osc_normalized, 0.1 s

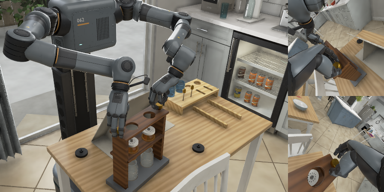R 592 -199 307, 0 0 -100, 62 -78 0, 48, tips 17 14 123, 26 79 125, 6 79 125, -13 40 66. L 554 27 305, 0 0 -100, 11 99 0, 21, tips 17 -27 124, 25 -63 124, 6 -65 124, -14 -43 56. Base. Camera 1259 -703 937, -64 58 -51, 66 75 3

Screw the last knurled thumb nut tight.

[0.000, 0.002, 0.003, -0.001, 0.001, 0.192, 0.00, 0.000, 0.000, 0.000, 0.000, 0.000, 0.000, 0.000, 0.000, 0.000, 0.000, 0.000, 0.000, 0.000, 0.000, 0.000, 0.000, 0.000, 0.000, 0.88, 0.000, 0.000, 0.000, 0.000, 0.000, 0.000, 0.000, 0.000, 0.000, 0.000, 0.000, 0.000, 0.000, 0.000, 0.000]
